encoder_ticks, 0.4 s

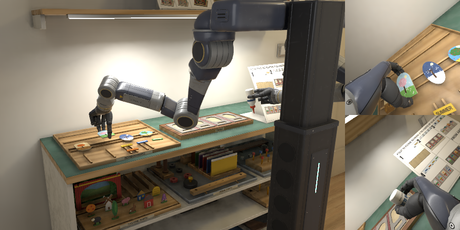R joints -23 -56 28 125 -4 7 110, 363 -254 997, 75 63 -22, 64 -77 0, 33, tips 15 22 125, 24 70 125, 6 70 125, -10 42 57, -22 41 53. L joints -3 38 56 86 -2 -85 -54, 517 409 898, 0 0 -100, -100 0 0, 74, tips 15 -3 124, 24 -91 125, 6 -92 126, -10 -42 57, -22 -41 52. Torso joints 627. Base. Camera -711 851 1337, 82 -51 -28, -53 -85 -1
1787,1411,2369,3470,2006,2125,3294,33,15,22,125,24,70,125,6,70,125,-10,42,57,-22,41,53,2010,2483,2689,3024,2025,1081,1437,74,15,-3,124,24,-91,125,6,-92,126,-10,-42,57,-22,-41,52,627,0,0,2048

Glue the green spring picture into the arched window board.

1787,1410,2370,3471,2007,2124,3295,18,17,30,123,22,65,125,7,66,124,-10,43,57,-21,41,53,1874,2428,2707,3112,2020,1086,1529,59,15,-10,125,24,-88,125,6,-87,125,-10,-43,57,-21,-41,52,626,0,0,2048
